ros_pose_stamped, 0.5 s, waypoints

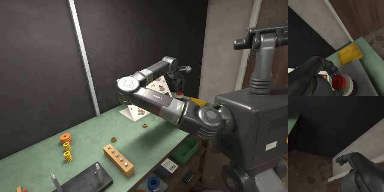R 382 -483 335, 0 0 -100, 100 0 0, 96, tips 15 -12 123, 23 106 124, 6 106 125, -10 40 67, -21 39 60. L 443 96 182, 0 1 -100, -57 82 1, 29, tips 15 -26 124, 24 -70 125, 6 -70 125, -10 -40 59, -21 -40 54. Base. Camera -298 550 553, 87 -26 -42, -31 -95 -7
right_pose: {position: {x: 0.3817, y: -0.4832, z: 0.3347}, orientation: {x: -0.707, y: -0.707, z: 0.000, w: 0.001}}
right_gripper: {position: 0.0960}
right_thumb: {thumb_x: 0.0151, thumb_y: -0.0123, thumb_z: 0.1230}
right_index: {index_x: 0.0233, index_y: 0.1055, index_z: 0.1243}
right_middle: {middle_x: 0.0059, middle_y: 0.1061, middle_z: 0.1253}
right_ring: {ring_x: -0.0100, ring_y: 0.0401, ring_z: 0.0666}
right_little: {little_x: -0.0210, little_y: 0.0393, little_z: 0.0597}
left_pose: {position: {x: 0.4434, y: 0.0959, z: 0.1817}, orientation: {x: 0.296, y: -0.955, z: -0.004, w: 0.000}}
left_gripper: {position: 0.0287}
left_thumb: {thumb_x: 0.0146, thumb_y: -0.0261, thumb_z: 0.1239}
left_index: {index_x: 0.0236, index_y: -0.0701, index_z: 0.1254}
left_middle: {middle_x: 0.0064, middle_y: -0.0697, middle_z: 0.1250}
left_ring: {ring_x: -0.0097, ring_y: -0.0402, ring_z: 0.0594}
left_little: {little_x: -0.0214, little_y: -0.0399, little_z: 0.0541}
base: {forward: 0.0000, left: 0.0000, turn_left: 0.000}

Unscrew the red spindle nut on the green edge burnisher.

right_pose: {position: {x: 0.3820, y: -0.4833, z: 0.3346}, orientation: {x: -0.707, y: -0.707, z: 0.000, w: 0.001}}
right_thumb: {thumb_x: 0.0149, thumb_y: -0.0119, thumb_z: 0.1231}
right_index: {index_x: 0.0231, index_y: 0.1056, index_z: 0.1243}
right_middle: {middle_x: 0.0059, middle_y: 0.1062, middle_z: 0.1253}
right_ring: {ring_x: -0.0101, ring_y: 0.0402, ring_z: 0.0668}
right_little: {little_x: -0.0216, little_y: 0.0393, little_z: 0.0594}
left_pose: {position: {x: 0.4441, y: 0.0956, z: 0.1822}, orientation: {x: 0.730, y: -0.683, z: -0.002, w: 0.002}}
left_gripper: {position: 0.0136}
left_thumb: {thumb_x: 0.0177, thumb_y: -0.0440, thumb_z: 0.1189}
left_index: {index_x: 0.0225, index_y: -0.0599, index_z: 0.1234}
left_middle: {middle_x: 0.0055, middle_y: -0.0607, middle_z: 0.1221}
left_ring: {ring_x: -0.0107, ring_y: -0.0421, ring_z: 0.0564}
left_little: {little_x: -0.0216, little_y: -0.0417, little_z: 0.0508}
